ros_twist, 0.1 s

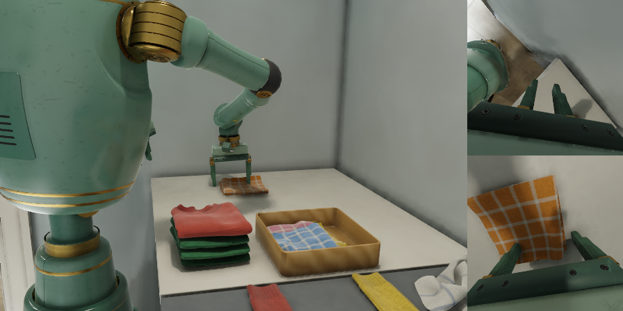R 504 -163 816, 3 -5 -100, -58 81 -5, 100. L 374 88 887, 30 0 -95, 91 -30 29, 30. Base. Camera -654 -786 1222, 86 46 -24, 47 -88 1

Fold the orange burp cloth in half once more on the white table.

right_twist: {linear: {x: 0.002, y: 0.001, z: 0.004}, angular: {x: 0.00, y: 0.00, z: 0.00}}
right_gripper: {position: 0.096}
left_twist: {linear: {x: 0.000, y: 0.000, z: 0.000}, angular: {x: 0.00, y: 0.00, z: 0.00}}
left_gripper: {position: 0.030}
cmd_vel: {linear: {x: 0.000, y: 0.000}, angular: {z: 0.00}}
